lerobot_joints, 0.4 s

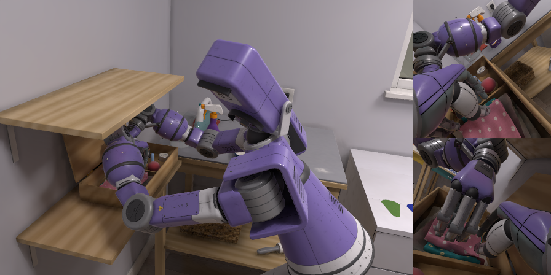R joints 85 31 -22 72 91 -88 -53, 600 -155 77, 4 33 -94, 24 91 33, 14, tips 15 32 124, 21 61 125, 4 61 125, -13 61 121. L joints 93 1 -45 76 75 -81 -39, 527 -148 75, 3 -18 -98, 8 98 -18, 14, tips 15 -32 124, 21 -61 126, 4 -61 125, -13 -62 122. Torso joints 355. Base. Camera 56 864 676, 20 -90 -40, -97 -25 6
{"right_j1.pos": 85.1, "right_j2.pos": 31.0, "right_j3.pos": -22.0, "right_j4.pos": 72.4, "right_j5.pos": 91.3, "right_j6.pos": -88.3, "right_j7.pos": -53.1, "right_grip.pos": 14, "right_thumb_x.pos": 15.1, "right_thumb_y.pos": 32.4, "right_thumb_z.pos": 124.3, "right_index_x.pos": 20.9, "right_index_y.pos": 61.0, "right_index_z.pos": 125.3, "right_middle_x.pos": 3.9, "right_middle_y.pos": 61.3, "right_middle_z.pos": 125.2, "right_ring_x.pos": -12.9, "right_ring_y.pos": 61.3, "right_ring_z.pos": 121.1, "left_j1.pos": 93.5, "left_j2.pos": 1.4, "left_j3.pos": -45.5, "left_j4.pos": 75.9, "left_j5.pos": 75.4, "left_j6.pos": -80.6, "left_j7.pos": -38.8, "left_grip.pos": 14, "left_thumb_x.pos": 14.9, "left_thumb_y.pos": -32.5, "left_thumb_z.pos": 124.5, "left_index_x.pos": 20.7, "left_index_y.pos": -61.0, "left_index_z.pos": 125.6, "left_middle_x.pos": 4.2, "left_middle_y.pos": -61.0, "left_middle_z.pos": 125.1, "left_ring_x.pos": -12.5, "left_ring_y.pos": -61.5, "left_ring_z.pos": 121.9, "t1.pos": 355.4, "forward.pos": 0.0, "left.pos": 0.0, "turn_left.pos": 0.0}

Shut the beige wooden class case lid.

{"right_j1.pos": 86.3, "right_j2.pos": 31.5, "right_j3.pos": -21.6, "right_j4.pos": 72.6, "right_j5.pos": 91.4, "right_j6.pos": -88.9, "right_j7.pos": -51.4, "right_grip.pos": 15, "right_thumb_x.pos": 15.1, "right_thumb_y.pos": 31.9, "right_thumb_z.pos": 124.9, "right_index_x.pos": 20.9, "right_index_y.pos": 61.8, "right_index_z.pos": 125.2, "right_middle_x.pos": 3.9, "right_middle_y.pos": 61.2, "right_middle_z.pos": 125.2, "right_ring_x.pos": -12.9, "right_ring_y.pos": 61.4, "right_ring_z.pos": 121.1, "left_j1.pos": 94.5, "left_j2.pos": 0.8, "left_j3.pos": -44.3, "left_j4.pos": 75.5, "left_j5.pos": 76.9, "left_j6.pos": -81.3, "left_j7.pos": -39.1, "left_grip.pos": 14, "left_thumb_x.pos": 14.8, "left_thumb_y.pos": -31.8, "left_thumb_z.pos": 124.2, "left_index_x.pos": 20.9, "left_index_y.pos": -61.5, "left_index_z.pos": 125.5, "left_middle_x.pos": 4.1, "left_middle_y.pos": -61.5, "left_middle_z.pos": 125.1, "left_ring_x.pos": -12.6, "left_ring_y.pos": -61.5, "left_ring_z.pos": 121.9, "t1.pos": 355.4, "forward.pos": -0.2, "left.pos": 0.0, "turn_left.pos": 0.0}
